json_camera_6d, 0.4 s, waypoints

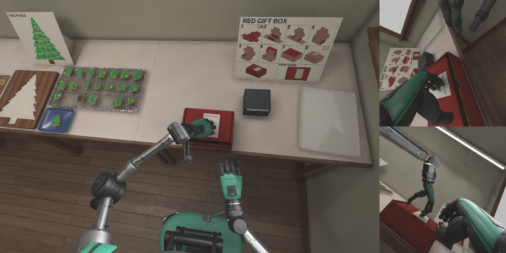R 133 152 819, 0 -54 84, -15 -83 -54, 22, tips 15 28 124, 20 65 125, 4 65 125, -12 65 121, -28 67 109. L 48 29 916, -8 7 99, -97 21 -9, 69, tips 15 -5 124, 21 -87 125, 4 -89 125, -12 -90 122, -28 -91 109. Base. Camera 1764, -12 -37 -92
{"right": {"position": [0.133, 0.152, 0.819], "rotation": [-0.988, 0.128, 0.081, -0.152, -0.829, -0.539], "gripper": 0.022, "thumb": [0.015, 0.028, 0.124], "index": [0.020, 0.065, 0.125], "middle": [0.004, 0.065, 0.125], "ring": [-0.012, 0.065, 0.121], "little": [-0.028, 0.067, 0.109]}, "left": {"position": [0.048, 0.029, 0.916], "rotation": [0.212, 0.976, -0.049, -0.974, 0.207, -0.093], "gripper": 0.069, "thumb": [0.015, -0.005, 0.124], "index": [0.021, -0.087, 0.125], "middle": [0.004, -0.089, 0.125], "ring": [-0.012, -0.090, 0.122], "little": [-0.028, -0.091, 0.109]}, "base": [0.000, 0.000, 0.000]}

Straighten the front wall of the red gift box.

{"right": {"position": [0.092, 0.162, 0.879], "rotation": [-0.992, 0.062, 0.106, -0.113, -0.793, -0.599], "gripper": 0.022, "thumb": [0.016, 0.029, 0.124], "index": [0.020, 0.065, 0.125], "middle": [0.004, 0.065, 0.125], "ring": [-0.012, 0.065, 0.121], "little": [-0.028, 0.067, 0.109]}, "left": {"position": [0.045, 0.027, 0.912], "rotation": [0.201, 0.978, -0.055, -0.975, 0.194, -0.108], "gripper": 0.069, "thumb": [0.015, -0.005, 0.124], "index": [0.024, -0.088, 0.126], "middle": [0.004, -0.089, 0.125], "ring": [-0.012, -0.090, 0.122], "little": [-0.028, -0.091, 0.109]}, "base": [0.000, 0.000, 0.000]}
